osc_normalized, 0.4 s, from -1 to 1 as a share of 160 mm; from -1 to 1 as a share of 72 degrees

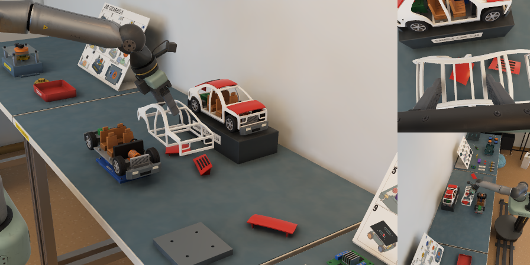R 604 167 153, 45 -2 -89, -5 -100 0, 72. Base. Camera -78 -1051 671, 50 77 -39, 84 -54 0

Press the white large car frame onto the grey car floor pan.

[-0.013, 0.003, 0.066, 0.000, 0.000, 0.000, -0.13, 0.000, 0.001, 0.000]
